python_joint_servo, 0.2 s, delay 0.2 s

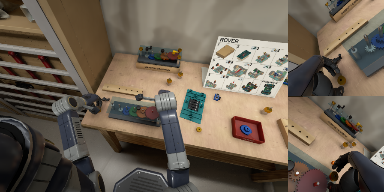R joints -72 24 47 93 -32 -74 22, 475 7 82, 0 -1 -100, 100 -1 0, 34, tips 15 22 125, 24 71 126, 6 71 125, -10 41 66, -21 39 60. L joints 92 -2 -56 104 21 -72 -38, 412 346 33, 0 0 -100, -100 1 0, 34, tips 15 -23 125, 24 -71 125, 6 -72 126, -10 -40 66, -21 -39 60. Torso joints 655. Base. Head 12 55. Camera 103 16 685, 56 12 -82, 21 -98 0
right.servo_j([-1.261, 0.413, 0.821, 1.624, -0.560, -1.297, 0.376])
right.gripper.move(0.034)
right.move_thumb(0.015, 0.022, 0.125)
right.move_index(0.024, 0.071, 0.126)
right.move_middle(0.006, 0.071, 0.125)
right.move_ring(-0.010, 0.041, 0.066)
right.move_little(-0.021, 0.039, 0.060)
left.servo_j([1.604, -0.028, -0.980, 1.807, 0.360, -1.265, -0.655])
left.gripper.move(0.034)
left.move_thumb(0.015, -0.023, 0.125)
left.move_index(0.024, -0.071, 0.125)
left.move_middle(0.006, -0.072, 0.126)
left.move_ring(-0.010, -0.040, 0.066)
left.move_little(-0.021, -0.039, 0.060)
torso.move(0.655)
base.move(0.000, 0.000, 0.000)
head.move(0.209, 0.961)

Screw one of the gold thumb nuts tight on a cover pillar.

right.servo_j([-0.957, 0.412, 0.775, 1.610, 0.096, -1.389, -0.667])
right.gripper.move(0.035)
right.move_ring(-0.010, 0.041, 0.065)
left.servo_j([1.604, -0.026, -0.980, 1.809, 0.360, -1.266, -0.653])
left.move_middle(0.006, -0.071, 0.126)
head.move(0.208, 0.959)
